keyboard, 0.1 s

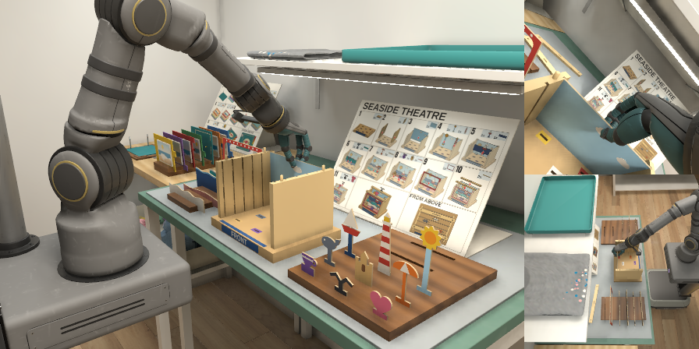R 71 281 1019, 10 99 9, 79 -14 60, 5, tips 11 31 105, 17 49 105, 3 49 105. Base. Camera 445, -1 29 96, 100 2 0

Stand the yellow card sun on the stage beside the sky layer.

> d6 r8 s11 i1 z18 thumb 0 -6 0 index 0 6 0 middle 0 6 0
